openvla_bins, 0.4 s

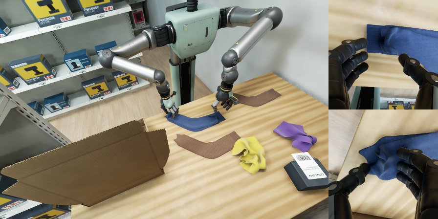R 42 26 1009, 22 69 69, 81 27 -53, 43, tips 0 -31 145, 23 29 146, 0 30 146, -23 29 147. L 339 -10 885, 9 67 74, -91 36 -21, 50, tips 0 35 145, 23 -33 147, 0 -33 146, -23 -33 147. Base. Camera 805, -12 -66 -74

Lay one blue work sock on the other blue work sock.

130 134 135 128 128 128 87 128 128 128 128 128 128 128 128 128 128 128 128 128 128 128 128 128 128 101 128 128 128 128 128 128 128 128 128 128 128 128 128 128 128
